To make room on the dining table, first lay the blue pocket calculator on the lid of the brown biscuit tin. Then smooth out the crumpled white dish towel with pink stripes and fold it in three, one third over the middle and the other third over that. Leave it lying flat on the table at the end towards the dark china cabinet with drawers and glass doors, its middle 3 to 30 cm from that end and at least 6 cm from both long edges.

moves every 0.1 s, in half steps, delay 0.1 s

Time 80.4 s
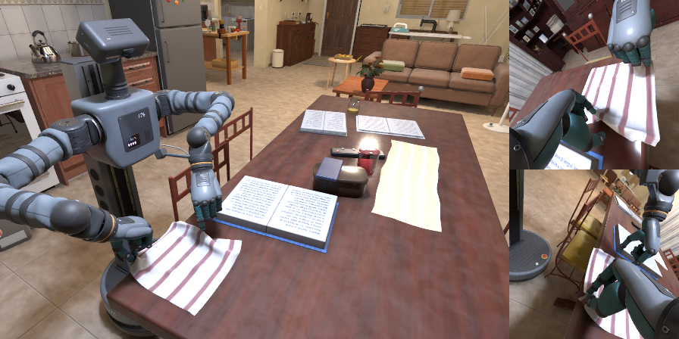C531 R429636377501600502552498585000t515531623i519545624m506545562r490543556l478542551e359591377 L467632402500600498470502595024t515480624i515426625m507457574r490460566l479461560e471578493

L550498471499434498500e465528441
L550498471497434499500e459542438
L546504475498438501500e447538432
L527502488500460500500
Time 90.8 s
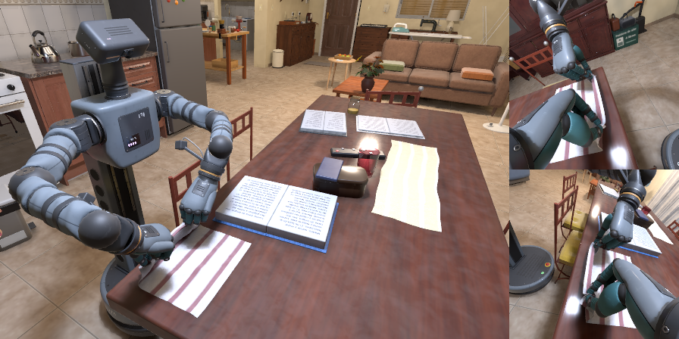C531 R442633369477596514566504575000t515531623i519545624m506545562r490543556l478542551e386589379 L457633401474596511525496597000t515468624i518454624m507455563r490457556l478458551e467592484

R525526491495512502500t501513497i501488495 L526526490503488503500i502512494e471500465
R513518494t501505499i499499499m500500503r500499502l500500501 L518516496501492497500t501494498i501502499m500501502r500500502l500501501e479504479
R504504498t500492501i497520503m500499506r500499504l501498505 L508504503t500508501i498481503m500501506r500501504l501501503e489502485
R500498500497500497500t501482501i497530503m500499510r501496507 L503500507499500498500t500519501i497471502m500503509r500501506l501503506
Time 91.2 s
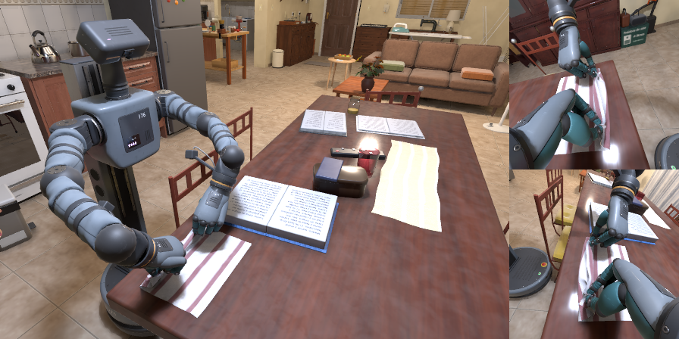C531 R447638366473595516571508569000t514531624i518545624m506545563r490543556l478542551e397590383 L463637398469594513517492598000t515468624i519454624m507455563r490457556l478458551e461592477

R500496500496500495500t501480501i498533501m500499508r500498508l501498506 L503496507497500497500t500520501i497467501m500501508r500501504l501502507
R500496500496500495500t500487500m500500505r500499505 L503496507m500500505
R500496500496500495500m500500502r500501503 L505496506497500499500i499491499m500499503r500500502
R500496500496500495500l500500502 L505496506497500499500
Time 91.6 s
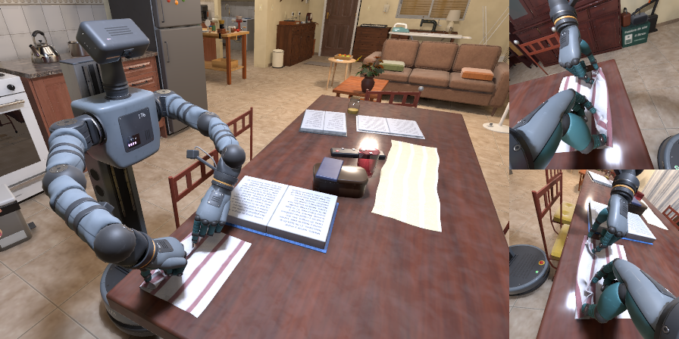C531 R448637365476596514572508569032t515514625i515579626m506543573r490540565l479539558e397589383 L464637398470595512517493598032t515486625i515421626m507457573r490459562l479461558e462592478

R500494500496500495500m500500501r500500501 L503494507496500500500r500500502l500500501
R501482502494500496500 L505484506495500498500r500500502
R503470503493500494500 L506472504497500497500
R505464502495500494500 L503464503497500497500r500501501
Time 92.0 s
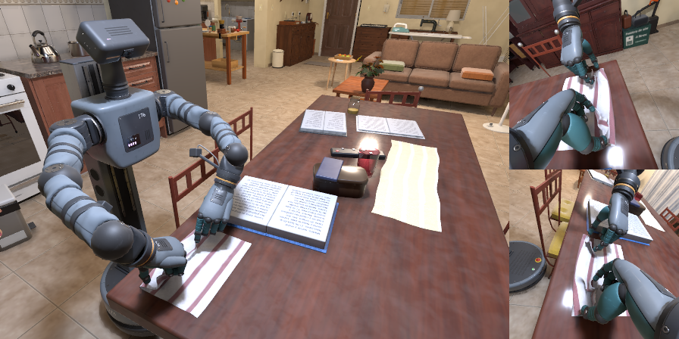C531 R449636364478597510572509569035t515512624i515581625m506544574r490540566l479539560e395588382 L466636399470595509517496599035t515488624i515419625m507457574r490459564l479461559e463592479

R503466503496500495500 L503466501495500498500r500501501
R502480504 L502480504
hold
hold
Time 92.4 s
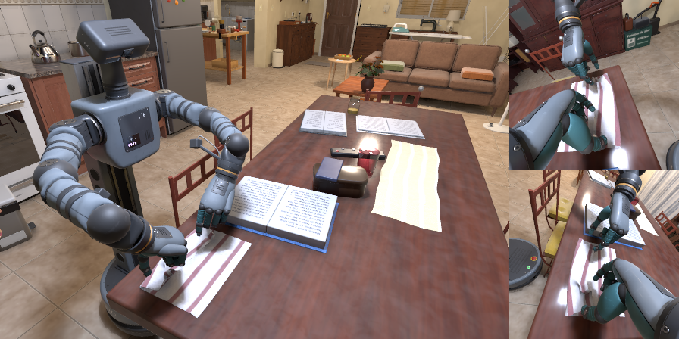C531 R451629363482598507572508569036t515512624i515581625m506544574r490540566l479539560e395586382 L468629398472596507516498599035t515488624i515419625m507457574r490460566l479461560e463589479

R496498506
hold
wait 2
R497500508
L496498506
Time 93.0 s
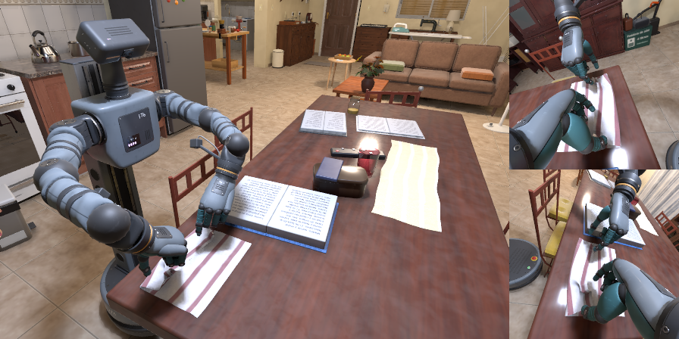C531 R451629363482598507572508569036t515512624i515581625m506544574r490540566l479539560e395585382 L468630398472596507517498599035t515488624i515419625m507457574r490460566l479461560e463589479

hold
hold
hold
R498504505498500495500t500506500i500494500 L494504501499502492500t500494500i500506500
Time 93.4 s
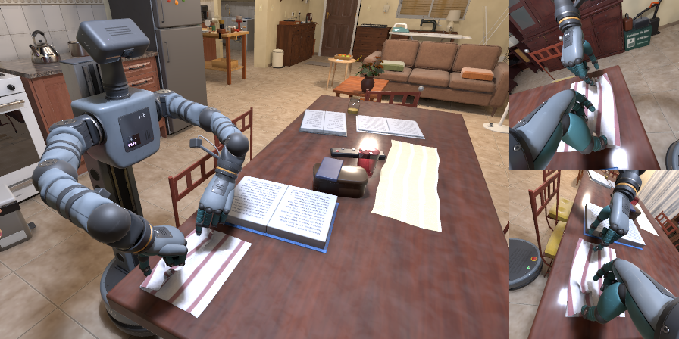C531 R451629363482598507572508569036t515512624i515581625m506544574r490540566l479539560e394586382 L468629398472596507517498599035t515488624i515419625m507457574r490460566l479461560e463589479

R501508506495500489500t500511500i500489500 L492510493497506484500t500489500i500510500
R502510504495498489500t500505500i500496500m500500499l500500499 L491510489495506480500t500496500i501504500
R502510504497498488500t500500499i500499500m500499500l501500500 L491510489495506480500i500501500
R502510504496498486500t500503500i500497500m500500501 L493512490496506482500t500497500i500503500
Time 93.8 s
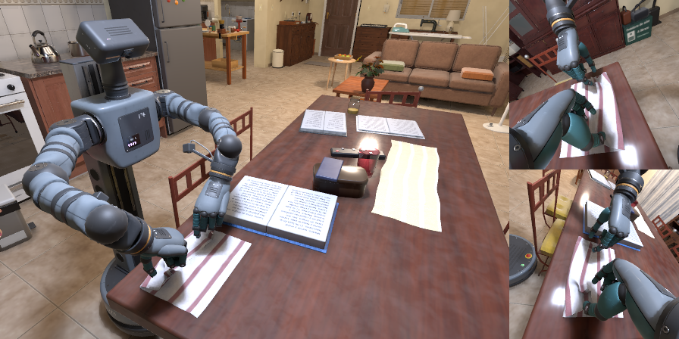C531 R452632363488599504572506569024t515519624i515574625m506544574r490540566l478539559e390587380 L467632395483598505520498598025t515481625i515426625m507457574r490460566l479461560e463589479

R502512504494498487500i500495499m500501500 L491510489496506482500t500496499i500505499
R503512503495498489500t501509499i501490498m500500498r500500498l500500498 L489510490495506480500t500491498i501510498m500500498r500500498l500500498
R502512504495498489500t500502500i500499500m500501500r500500501l499500500 L491512491496506482500t500498500i500501500m499500500r500500501l501500500
R500516504t500503499i500498500m500499500r500500499 L496516495498502490500t500497500i500502500r499500500
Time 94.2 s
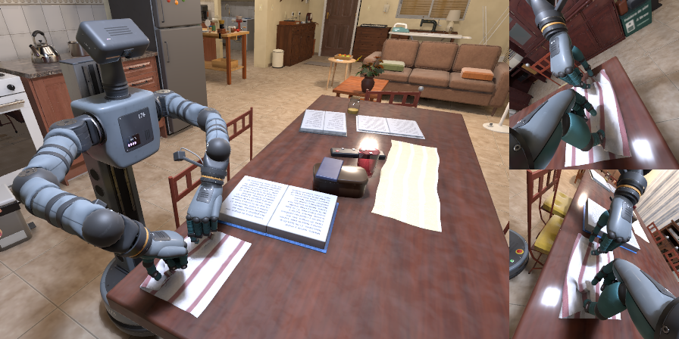C531 R453634363497600501571502570016t516524624i516568624m506544573r490540565l479539559e385589379 L466634392498600503524498597016t515476623i516432624m507457573r490460565l479461559e462589478

R499520503t499498501i499503501m500500501r500500501l500500501 L496522502498500496500t499502501i499497501r500500501l500500501
R499524503 L498524505t500498500i500502500
R500524504t500497501i500503501 L500522504t500504501i500495501
R497514503499498498500t500498500i500502500 L501514506499504498500t500504500i500496500
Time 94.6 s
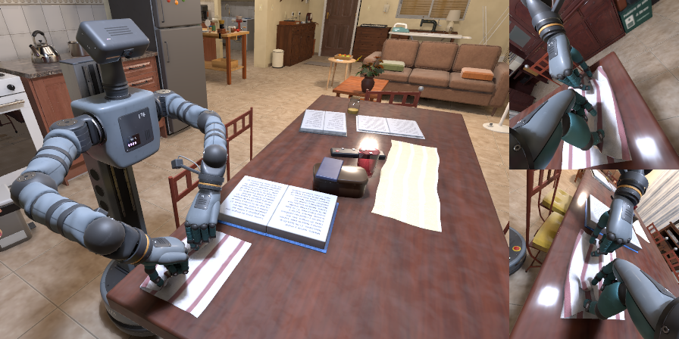C531 R453639363499600500571501570019t515523625i515570625m506543574r490540566l478539560e383591378 L466639391501600502525498597017t515476624i515431625m506457574r490460566l479461560e462591478

R496504502499494498500t500498500i500502500 L501504508499508498500
R497500499499492498500t500497500 L502502510499510498500t500505500i499494500
R497500499499492498500t500496500i499502500 L502500510498510496500t500502500
R497500499499494498500t500495500i500502500 L502500510498508496500t500505500i499492500
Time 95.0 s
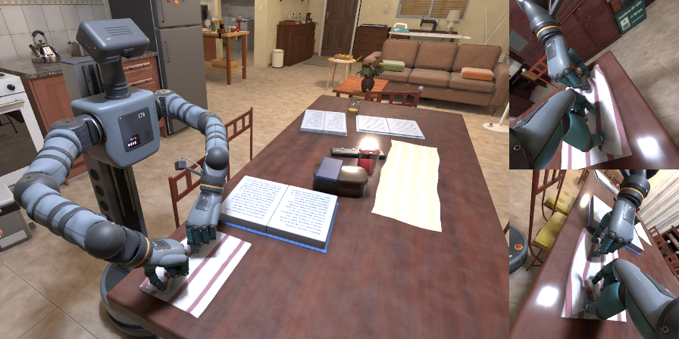C531 R453640363500600499568500574021t515522624i515573625m506543574r490540566l479539560e384592378 L466640392502600501530498595025t515481624i515426625m506457574r490460566l478461560e462592478

R497500499500494500500t500495500i500502500 L502500510499508498500t500502500e499494498
R498500501500492500500t500494500i500502500e519496507 L502500510499510498500t500506500i500491500e497496497
R498500501497492499500t500493500i500502500 L504500509498510496500t500503500i500495500
R497500499497492499500t499493500i500502500 L502500510498508496500t500507500i500492500
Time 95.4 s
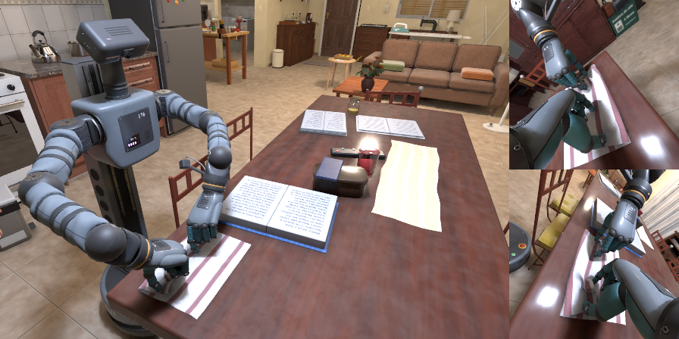C531 R453640362501600499564500577026t516518624i515575625m506543574r490540566l479539560e387592379 L467640393504600500537499593033t515485624i515417625m506457574r490460566l478461560e463591479

R496500500499492498500t499494500i500503500 L502500510498508496500t500504500i500495500
R496500500499494498500t499495500 L502500510497510499500t500507500i500492500
R498500501499494498500t499496500 L501500508499510498500i501495500
L501500506t500506500
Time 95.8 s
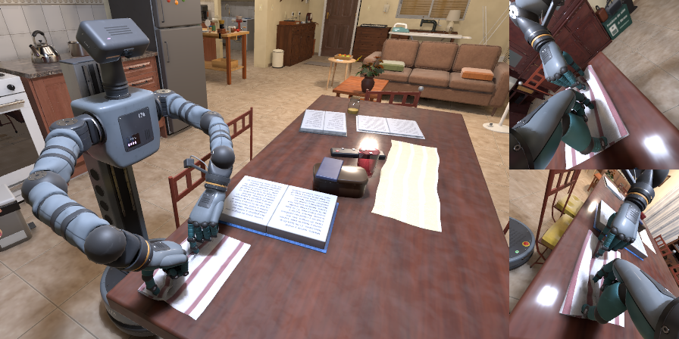C531 R453640361502600498560500580032t515514624i515578625m506543574r490540566l479539560e388592380 L469640394506600498543499590042t515490624i515409625m506457574r490460566l478461560e464592480

R497500503500498500500 Lt500505500i501499500
R497500503t499499501 Lt500499500
Lt500492500i500507501m501500499r500500499l500500499
Rt500500501 Lt500486500i500514501m501500497r500500497l501500497
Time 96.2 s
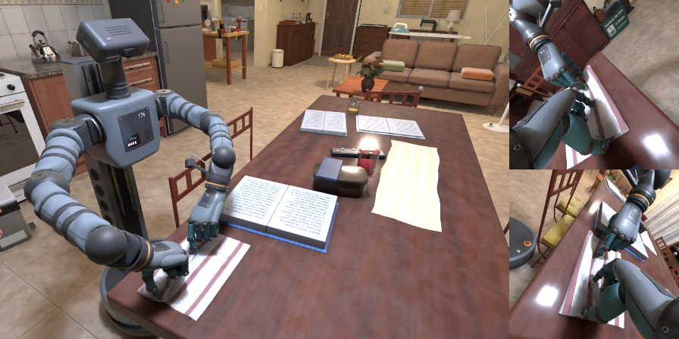C531 R453640361502600498558500581033t515512624i515578625m506543574r490540566l479539560e389592380 L469640395507600498545499589047t515494624i515407625m506457574r490460566l478461560e464592480

Ri500499500 Lt500501500i500502500m500500501r500500501l501500500
Rt500505499i500494499m500500499r500500499l500500499 Lt500498500i500505500m500500501r500500501
Rt501509499i501491499m500500497r500500497l501500497 Lt501494499i501509499m500500498r500499498l500499499
Rt501510499i501492499 Lt500505500i500499500m500500501r500500501l500500501
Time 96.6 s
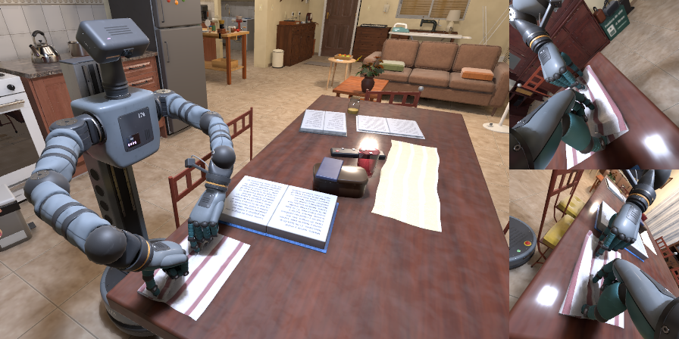C531 R453640361502600498558501581030t515515625i515575625m506543573r490540566l478539559e389592380 L469640395507600498545499589038t515488625i515414626m506457574r490460566l479461559e464592480

Rt500506499i500496500m500500497r500500497 Lm500500501
Rt500503500m500500497r500500497l500500498 Li500494500r500500502
Rm500500497 Li500495500
Rr500501499l500501499
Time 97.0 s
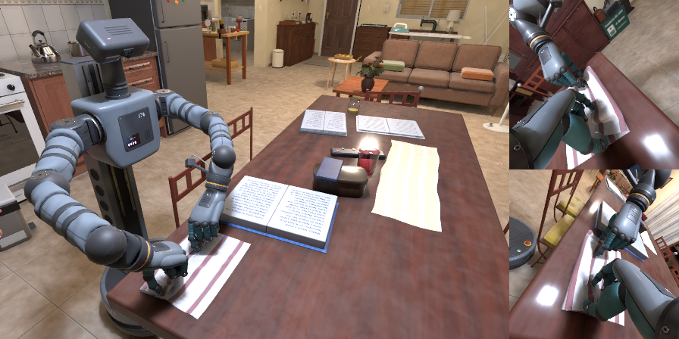C531 R453640361502600498558501581020t515521624i516569625m506544569r490540562l479539556e389592380 L469640395507600498545499590043t515493625i515413625m506457574r490460566l479461560e464592480

Rm500500501
Rr500501501l500500501
Rm500500502r500500502l500500502 L497496503
Rm500500502 L497486503
Rt499500500i500501500m500500502r500500502 L497476503498500501500i500500499
Rm500500502l501499501 L496472500496498502500i500502500
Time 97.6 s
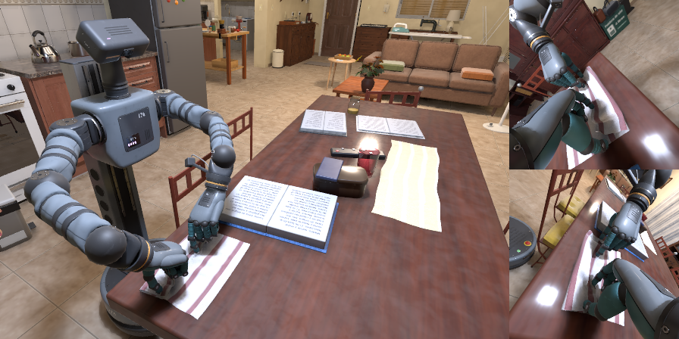C531 R453640361502600498558501581020t515521624i515569625m506543570r490541563l478540557e389592380 L469639395507600498545499590045t515494625i515411626m506457574r490460566l479461560e464592480

L495476498495494504500
Rm500500501 L490484493493490508500
Rr500500501 L491492491492488510500
Rl500500501 L491496489491488513500
